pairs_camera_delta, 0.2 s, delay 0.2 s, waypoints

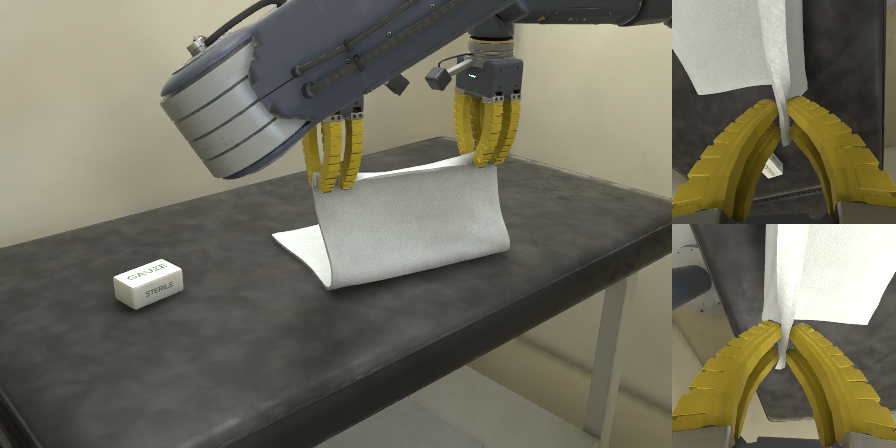R 217 -94 1087, 0 92 38, -43 -34 83, 5. L -7 -53 989, 0 92 38, 43 35 -83, 5. Camera 474, 0 -92 -38

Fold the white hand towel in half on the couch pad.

R: position x=-10 y=+18 z=+61 rotation rx=-0.1 ry=+0.0 rz=+0.0 grip=+1 | L: position x=-10 y=+18 z=+61 grip=+1
